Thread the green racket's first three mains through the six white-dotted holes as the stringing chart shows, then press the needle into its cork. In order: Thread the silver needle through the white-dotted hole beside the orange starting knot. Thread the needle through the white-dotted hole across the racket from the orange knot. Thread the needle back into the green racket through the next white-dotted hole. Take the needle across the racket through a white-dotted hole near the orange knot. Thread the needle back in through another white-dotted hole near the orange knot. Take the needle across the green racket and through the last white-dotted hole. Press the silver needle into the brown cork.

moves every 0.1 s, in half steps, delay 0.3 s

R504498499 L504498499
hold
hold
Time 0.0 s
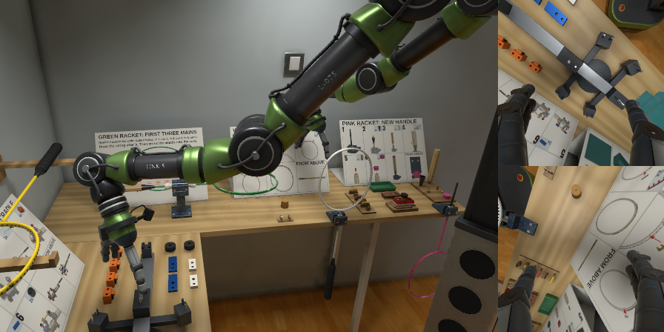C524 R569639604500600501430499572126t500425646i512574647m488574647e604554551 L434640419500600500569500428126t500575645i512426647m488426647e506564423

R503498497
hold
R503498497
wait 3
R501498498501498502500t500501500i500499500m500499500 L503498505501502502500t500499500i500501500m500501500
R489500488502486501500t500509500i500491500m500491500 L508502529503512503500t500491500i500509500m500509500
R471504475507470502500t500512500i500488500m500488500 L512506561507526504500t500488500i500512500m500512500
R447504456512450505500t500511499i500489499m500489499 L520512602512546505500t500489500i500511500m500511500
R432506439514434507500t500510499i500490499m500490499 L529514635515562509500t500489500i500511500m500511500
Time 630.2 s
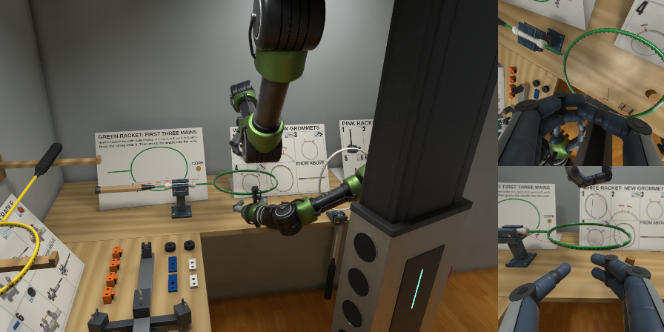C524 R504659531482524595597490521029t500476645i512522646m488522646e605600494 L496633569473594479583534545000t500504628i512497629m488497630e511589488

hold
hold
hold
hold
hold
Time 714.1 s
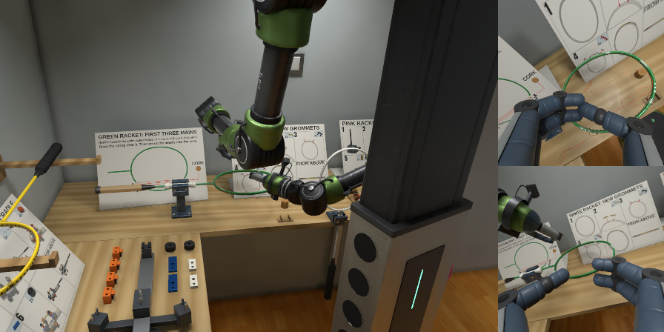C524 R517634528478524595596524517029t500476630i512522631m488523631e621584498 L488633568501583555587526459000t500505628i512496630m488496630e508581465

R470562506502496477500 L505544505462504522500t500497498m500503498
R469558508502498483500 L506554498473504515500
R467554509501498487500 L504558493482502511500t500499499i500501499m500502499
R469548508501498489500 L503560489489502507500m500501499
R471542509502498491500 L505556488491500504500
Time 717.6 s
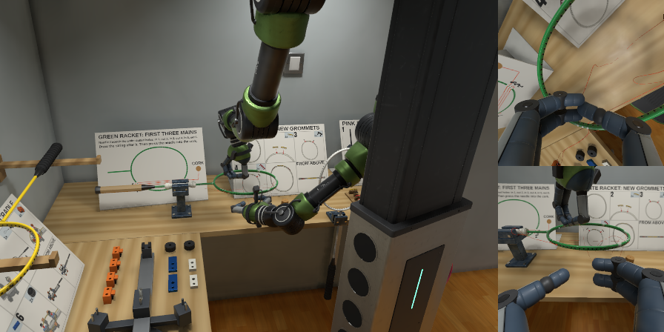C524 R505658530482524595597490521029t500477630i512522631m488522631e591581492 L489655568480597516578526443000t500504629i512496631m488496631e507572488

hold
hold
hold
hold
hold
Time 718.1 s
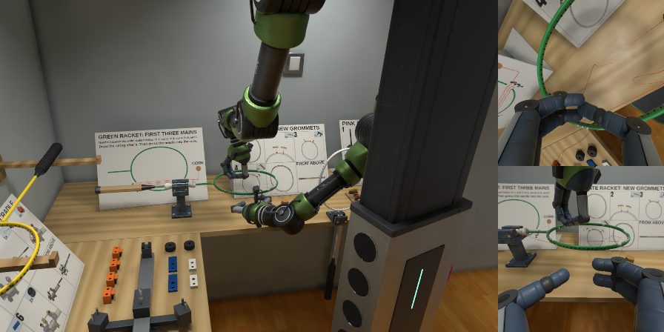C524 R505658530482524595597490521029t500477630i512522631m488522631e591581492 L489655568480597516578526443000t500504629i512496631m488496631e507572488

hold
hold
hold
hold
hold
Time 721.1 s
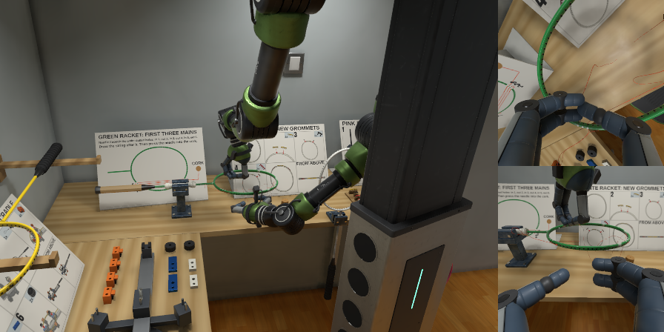C524 R505658530482524595597490521029t500477630i512522631m488522631e591581492 L489655568480597516578526443000t500504629i512496631m488496631e507572488

hold
hold
hold
hold
L502504499
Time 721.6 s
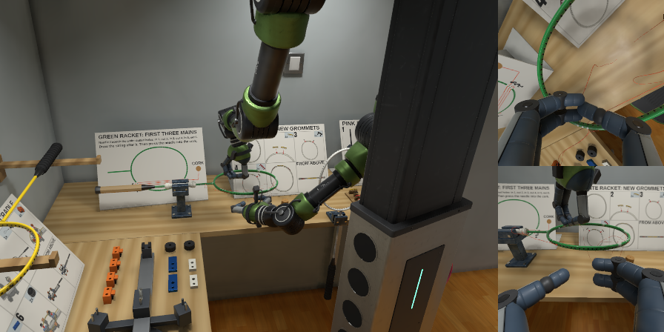C524 R505658530482524595597490521029t500477630i512522631m488522631e591581492 L489655568480597516578526443000t500504629i512496631m488496631e507572488

L502510499
L502520499498500501500
L501526498
L501528496
L498524492
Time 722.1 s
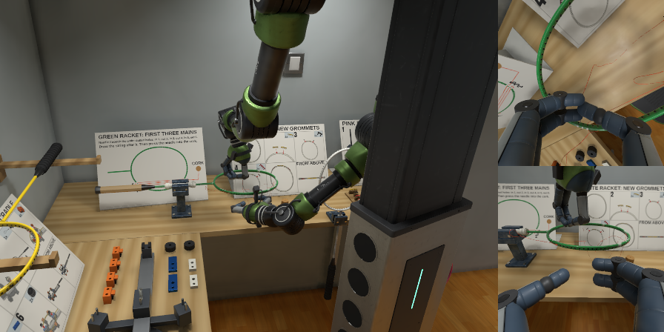C524 R505658530482524595597490521029t500477630i512522631m488522631e591581492 L489655568480597516578526443000t500504629i512496631m488496631e507572488

L495518489
L492512486
L492506486
L495502487
hold
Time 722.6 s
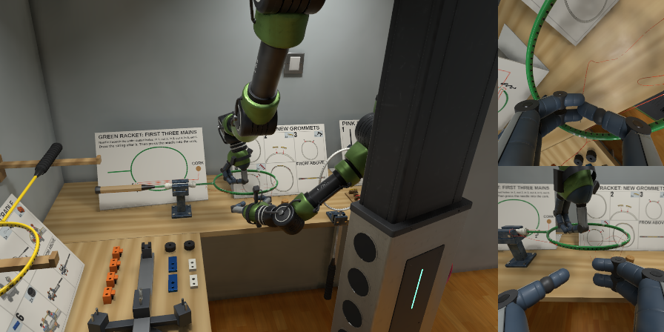C524 R505658531482524595597490521029t500477630i512522631m488522631e591581492 L489660568479597515578525443000t500504629i512496631m488496631e506571490

hold
hold
hold
hold
hold
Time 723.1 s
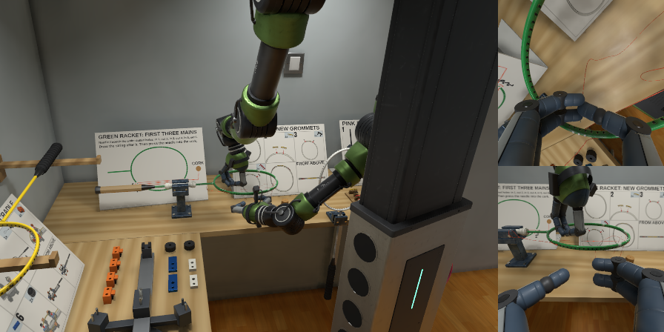C524 R505658530482524595597490521029t500477630i512522631m488522631e591581492 L487661566479597515578525443000t500504629i512496631m488496631e506572489

hold
hold
hold
hold
hold
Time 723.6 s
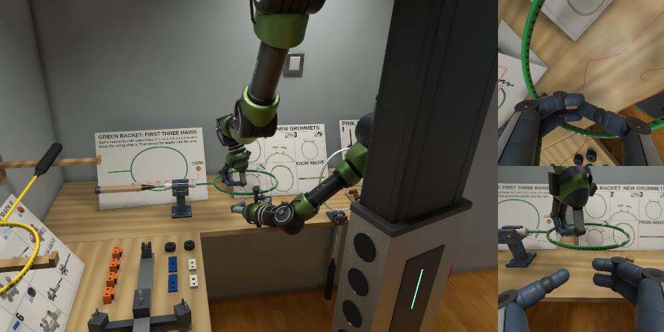C524 R505658530482524595597490521029t500477630i512522631m488522631e591581492 L487661566479597515578525443000t500504629i512496631m488496631e506572489

hold
hold
hold
L501498498
L498500494
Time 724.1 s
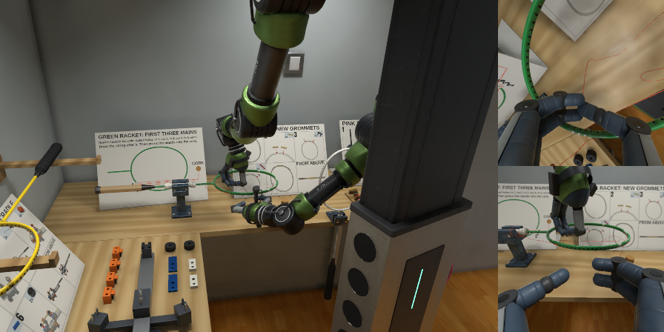C524 R505658530482524595597490521029t500477630i512522631m488522631e591581492 L487661566479597515578525443000t500504629i512496631m488496631e506572489

L496504491
L493504489
L493502489
hold
hold
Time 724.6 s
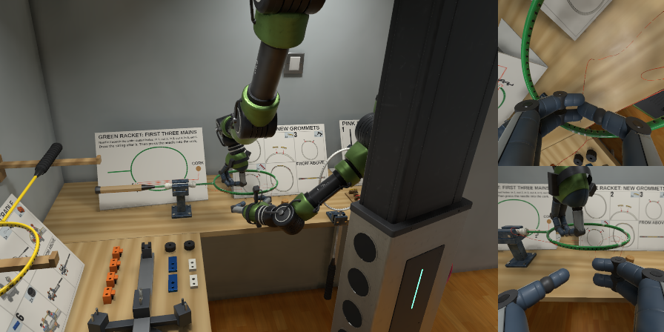C524 R505658530482524595597490521029t500477630i512522631m488522631e591581492 L487661566479597515578525443000t500504629i512496631m488496631e506572488

hold
L501498498
hold
hold
hold
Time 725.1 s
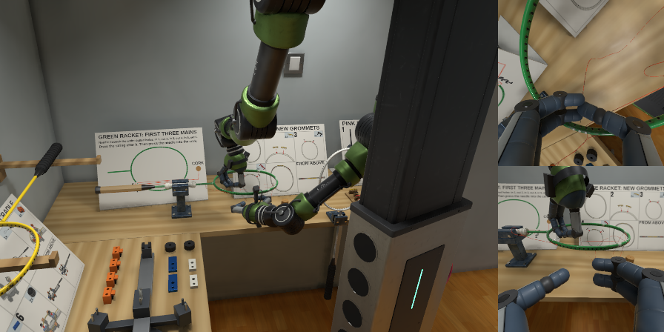C524 R505658530482524595597490521029t500477630i512522631m488522631e591581492 L486662564479597515578525443000t500504629i512496631m488496631e506572488

hold
hold
hold
hold
hold
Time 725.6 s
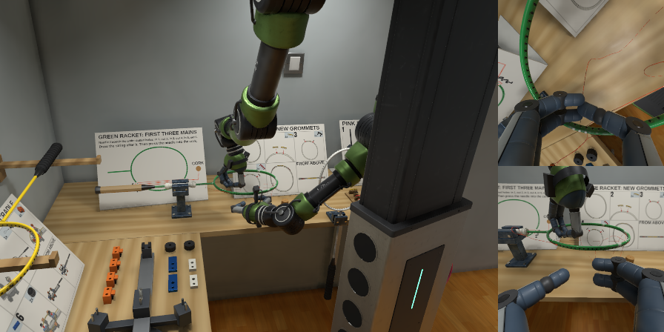C524 R505658530482524595597490521029t500477630i512522631m488522631e591581492 L486662564479597515578525443000t500504629i512496631m488496631e506572487

hold
hold
hold
hold
hold
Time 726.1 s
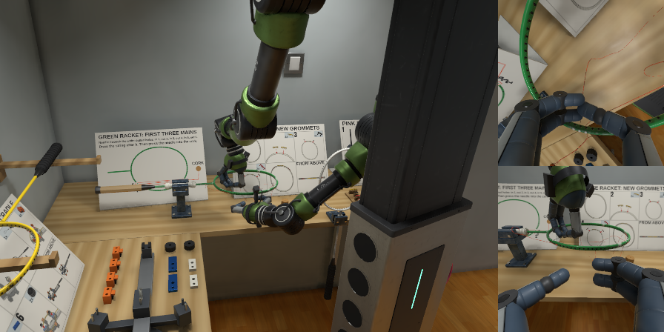C524 R505658530482524595597490521029t500477630i512522631m488522631e591581492 L486662564479597515578525443000t500504629i512496631m488496631e506572487

hold
hold
hold
hold
hold
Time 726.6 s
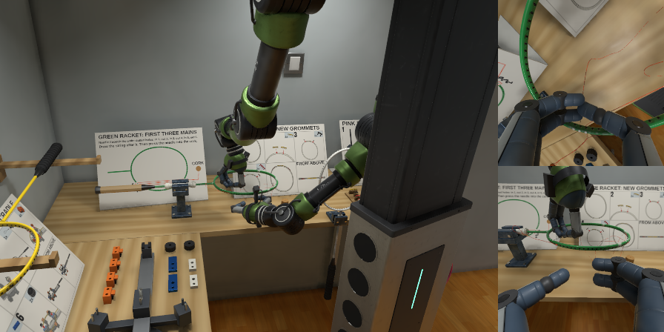C524 R505658530482524595597490521029t500477630i512522631m488522631e591581492 L486662564479597515578525443000t500504629i512496631m488496631e506572487

hold
hold
hold
hold
hold
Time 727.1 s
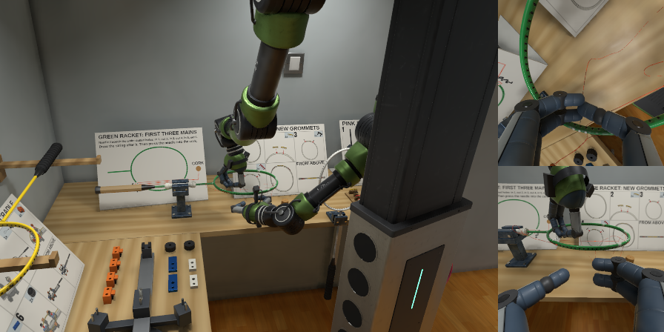C524 R505658530482524595597490521029t500477630i512522631m488522631e591581492 L486662564479597515578525443000t500504629i512496631m488496631e506572487

hold
hold
hold
hold
hold
